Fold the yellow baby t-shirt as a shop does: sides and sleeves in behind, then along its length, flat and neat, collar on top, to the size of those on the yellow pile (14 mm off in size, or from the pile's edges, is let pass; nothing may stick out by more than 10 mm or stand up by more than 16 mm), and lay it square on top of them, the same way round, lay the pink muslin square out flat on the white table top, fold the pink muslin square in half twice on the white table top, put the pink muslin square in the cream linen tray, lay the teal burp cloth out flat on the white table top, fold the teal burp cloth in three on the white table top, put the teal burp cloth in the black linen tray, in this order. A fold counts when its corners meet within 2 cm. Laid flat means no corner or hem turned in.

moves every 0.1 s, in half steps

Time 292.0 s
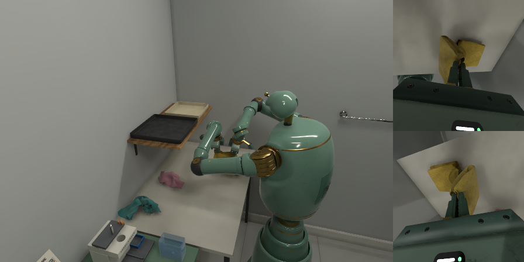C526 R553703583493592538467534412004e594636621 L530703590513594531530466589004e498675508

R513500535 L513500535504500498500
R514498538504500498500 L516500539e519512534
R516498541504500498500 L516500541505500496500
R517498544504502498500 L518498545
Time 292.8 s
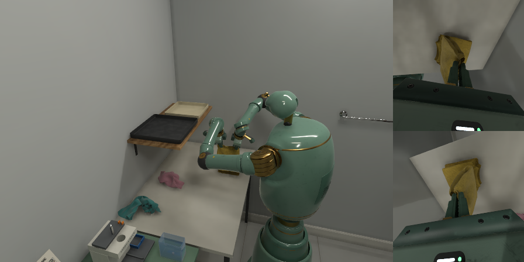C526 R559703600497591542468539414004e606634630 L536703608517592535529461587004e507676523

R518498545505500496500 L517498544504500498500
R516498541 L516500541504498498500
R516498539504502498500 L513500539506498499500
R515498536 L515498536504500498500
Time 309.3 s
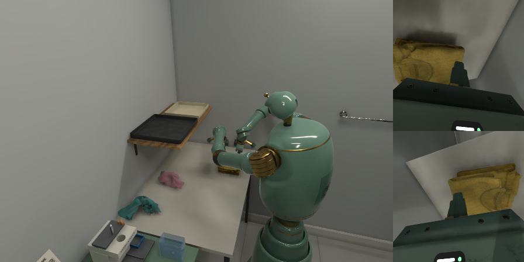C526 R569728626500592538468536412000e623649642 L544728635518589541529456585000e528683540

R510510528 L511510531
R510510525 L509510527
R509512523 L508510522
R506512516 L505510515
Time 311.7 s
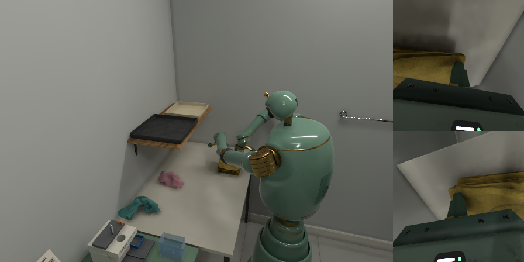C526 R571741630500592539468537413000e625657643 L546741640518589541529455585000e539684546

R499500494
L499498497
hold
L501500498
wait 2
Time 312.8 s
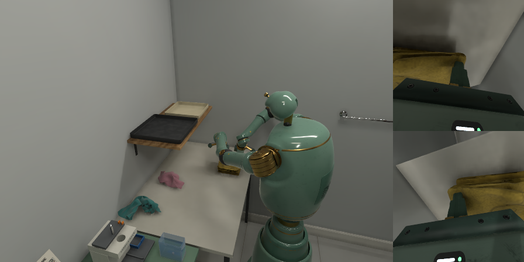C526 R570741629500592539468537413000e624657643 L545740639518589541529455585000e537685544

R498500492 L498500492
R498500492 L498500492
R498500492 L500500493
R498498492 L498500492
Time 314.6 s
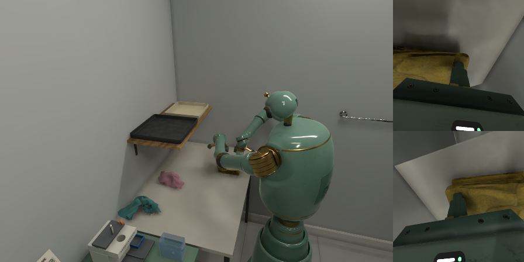C526 R569741625500592539468537413000e621657642 L544741635518589541528455585000e533688541

R497500493 L498500492
R497500491 L500500493
R498500492 L498500492
R498500492 L498500492
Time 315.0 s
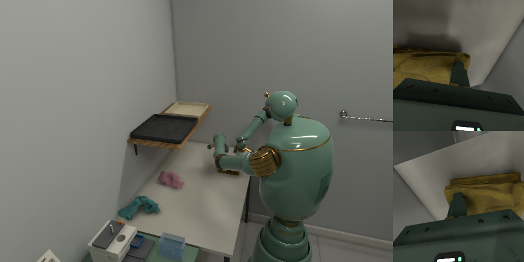C526 R569741624500592539468537413000e620657641 L544741633518589541528455585000e531689539

R497500493 L500498493498498499500
R499498494 L500498493
R499498494 L499498494500500500500
R499500494
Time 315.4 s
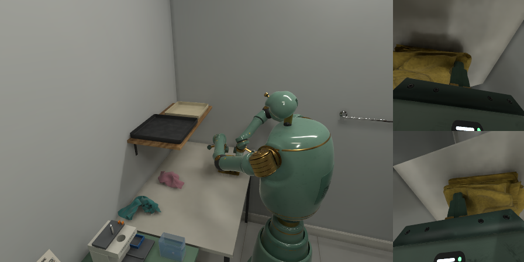C526 R568741623500592539468537413000e619657641 L544741632518589541528456585000e530690538

L499500497
hold
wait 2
R500494500 L500494500
R500490500 L500490500
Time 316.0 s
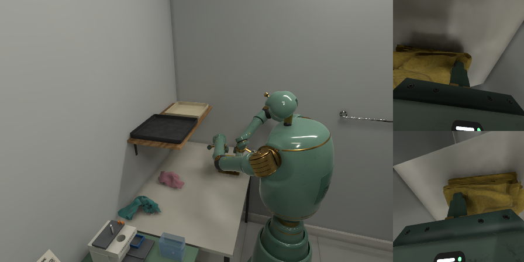C526 R568741623500592539468537413000e619657641 L544740632518589541528456585000e530690538

R501486498 L500486500
R501484498 L500486500
R500482500499500502500 L500484500
R499482502 L501482498
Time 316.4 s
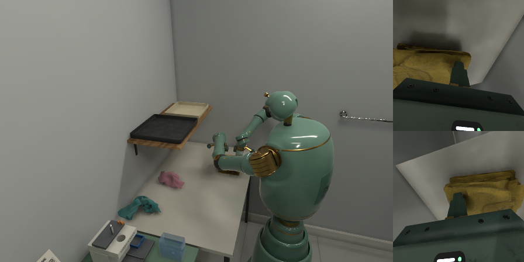C526 R568737623500592539468537413000e619655641 L543738632518589541528456585000e529689538

R500482500 L499482497
R499482497 L498482499500502500500
R499482497497498501500 L499482497499502502500
R499482497494498501500 L499482497496500502500
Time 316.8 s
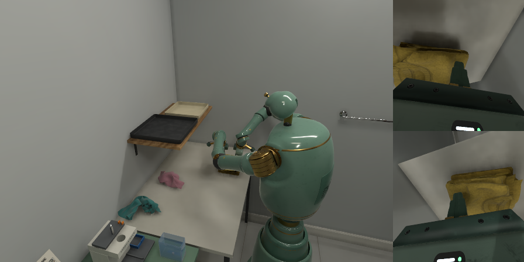C526 R568734623499592538468536412000e621653641 L543734632518590541529456585000e528688538

R500480496494500501500 L499482494492500502500
R498480492492500502500 L495480492489500502500
R498480489488500504500 L494478491488500504500
R500480488488500504500 L493480488487500506500
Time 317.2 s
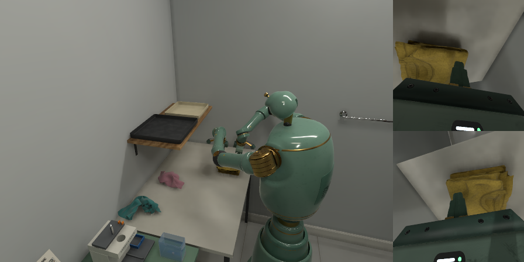C526 R568730621498594533468531410000e624651643 L542730631516592535529461588000e528684540

R500482488488498504500 L495482490487502506500
R498484489489498502500 L497484491488502504500
R498486492491500503500 L497486493491500503500
R499490494493500503500 L497490493492500502500
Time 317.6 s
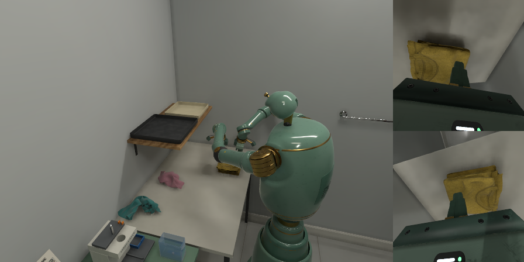C526 R567727619495597525468522408000e627650644 L541727629513595527531470590000e530679543

R500494496
L501496498
hold
hold
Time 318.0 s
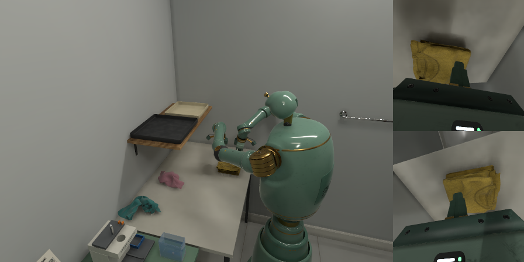C526 R567726619494597523468520407000e628650644 L541726628513596524531473591000e530678543

R500502504499500502500 L501502506503500499500
R498504511 L502504511504500498500
R497506515496500502500 L503508514505500496500
R497508519496500502500 L504508517508500495500
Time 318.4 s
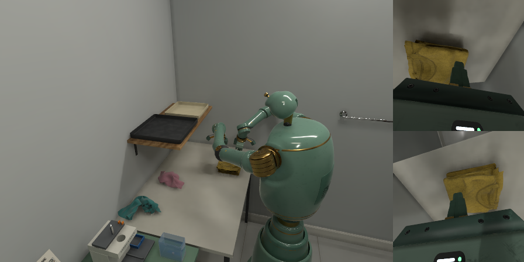C526 R567727621493598521468518407000e630651644 L541727631515595527531470590000e531678544

R496508521496500502500 L504508519509498497500
R495508523496500502500 L505508522509498497500
R494510524495500504500 L505510522509500494500
R495510523497500505500 L505510522509500494500
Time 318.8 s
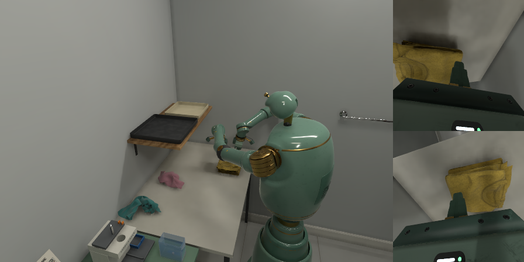C526 R565729626491598518468514406000e633653645 L542729636518593533529463588000e534679545

R493510522497500505500 L505508522509500494500
R494510520495500504500 L504508519508500495500
R497512519 L504510517507500497500
R496512517498500503500 L503512514507500497500
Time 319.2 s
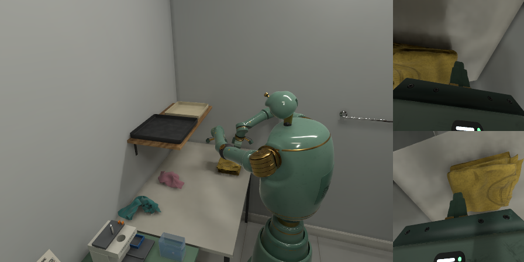C526 R564732631489598515467511406000e635655646 L543732640521590537528458586000e538678548

R497510512 L502512511506500499500
R499510509499500502500 L502510508504500498500
R498512506e503514499 L502510504
R500512504 L502514501
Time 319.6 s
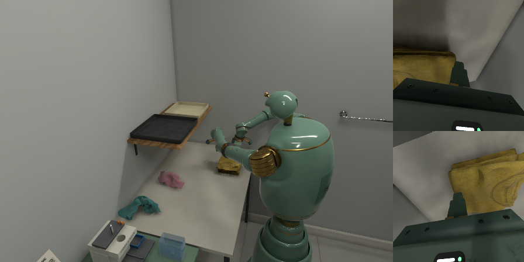C526 R564734633488598514467509406000e636658646 L543734641523589539527455585000e541677549

R500514500 L500516500
R500514500 L497516501
R499516502 L499514502
R501516503 L504512500
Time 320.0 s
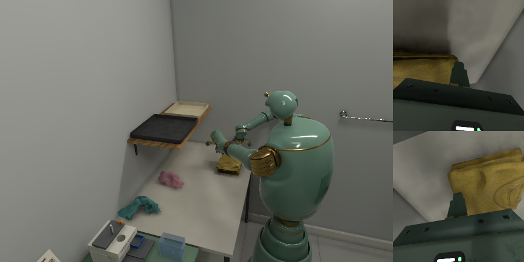C526 R564738633488598514467510406000e636660646 L543738642523589539527455585000e545676551

R502514501 L509512501e507492504
R501510498 L501512498e502488504
R500508500 L491510496e499492502
R500508500 L492506497502498501500e498500499
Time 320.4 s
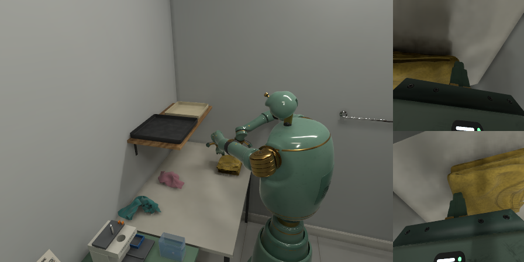C526 R564740634488598514467510406000e635661646 L543740642522589540527455585000e546674552

hold
L499502497
hold
hold
hold
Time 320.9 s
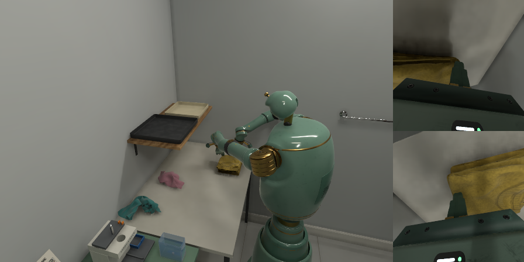C526 R564741633487598514467510406000e635661645 L543741641522589540527455585000e545674551

hold
R500500500 L501500498
R500504500 L503502499
hold
hold
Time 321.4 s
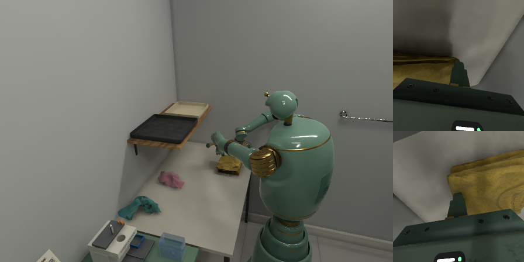C526 R564741634487598514467510406000e635662645 L543741641522589540527455585000e545675551

L501500498
hold
hold
R500496500 L500494500
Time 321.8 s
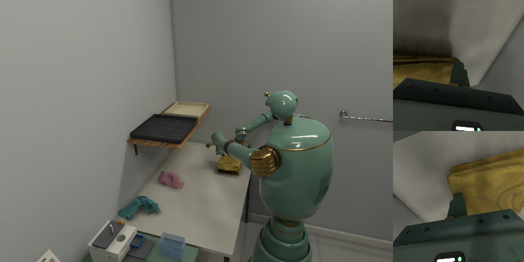C526 R564741634487598514467510406000e635662645 L543741641522589540527455585000e545675551

R500492500 L500490500
R500486500 L498486499498500499500
R500484500 L499484497
R500484500 L501484498
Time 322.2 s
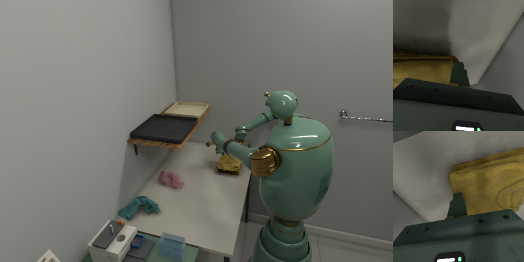C526 R564739634487598514467510406000e635660645 L543739641522589539527456585000e543674551

R501484498 L499484497
R501484498 L499486497
R501488498 L499490497
L501494498
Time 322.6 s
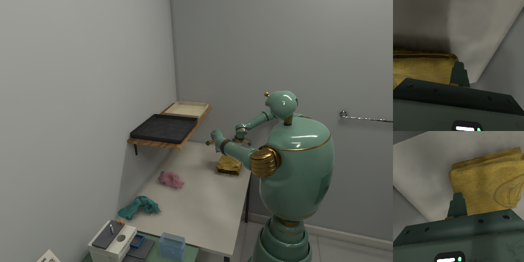C526 R564736634487598514467510406000e636659646 L543736641522589539527456586000e539673550

hold
hold
hold
R498498496500498500500 L498498496 B501500498
R494498491500496500500 L493498488500498500500 B503501494
